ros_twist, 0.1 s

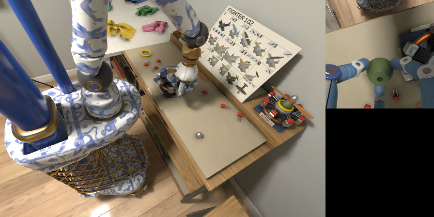R 375 -90 963, 0 -1 -100, 70 71 0, 39, tips 0 -27 146, 24 13 146, -24 14 146. Base. Camera 37 -445 1451, 35 49 -80, 88 -47 10

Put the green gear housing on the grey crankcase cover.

twist: {linear: {x: 0.077, y: 0.221, z: 0.094}, angular: {x: 0.00, y: 0.00, z: 0.00}}
gripper: {position: 0.024}
thumb: {thumb_x: 0.000, thumb_y: 0.000, thumb_z: 0.000}
index: {index_x: 0.000, index_y: 0.000, index_z: 0.000}
middle: {middle_x: 0.000, middle_y: 0.000, middle_z: 0.000}
cmd_vel: {linear: {x: 0.000, y: 0.000}, angular: {z: 0.00}}
